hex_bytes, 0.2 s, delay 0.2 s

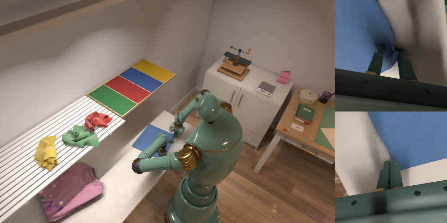R 178 1495 1229, -7 100 -2, -88 -6 48, 1. L 65 1509 1039, -1 100 3, 28 3 -96, 28. Base. Camera 2302, 5 70 71, 100 -8 0

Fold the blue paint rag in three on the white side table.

800800800800800800FD57FF7E38017F87F0803D05800800800
